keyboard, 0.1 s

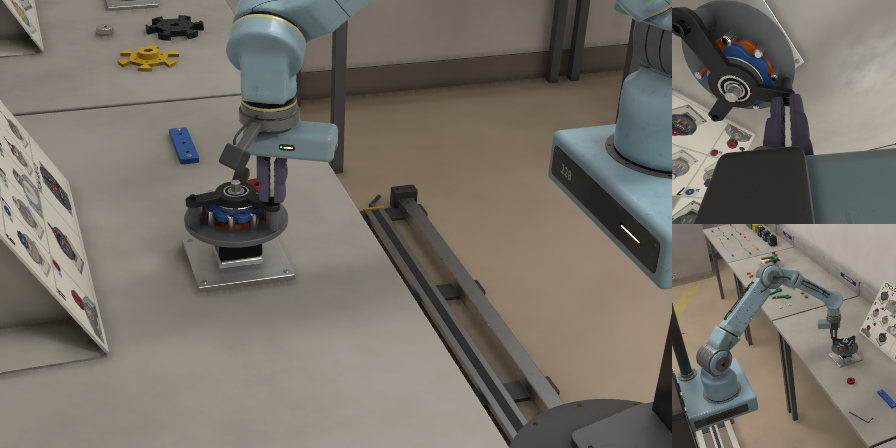R -64 625 1177, 0 100 1, 99 0 -16, 6. Base. Camera 743, 1 49 87, 100 -2 0

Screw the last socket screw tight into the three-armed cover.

> e8 x2
